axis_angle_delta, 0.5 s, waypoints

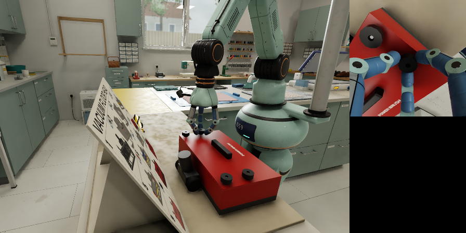R 417 179 103, 0 0 -100, -98 -20 0, 23, tips 0 -20 147, 18 10 147, -16 8 147. Base. Camera 690 705 353, -30 -90 -33, -95 31 2

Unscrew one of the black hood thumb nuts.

position: 0.0 -0.1 -0.1; rotation: 0.00 -0.01 -1.00 52.5; gripper: 3.7; thumb: 0.0 -0.7 0.0; index: 0.4 0.4 -0.1; middle: -0.8 0.5 0.0
base: 0.0 0.0 0.0
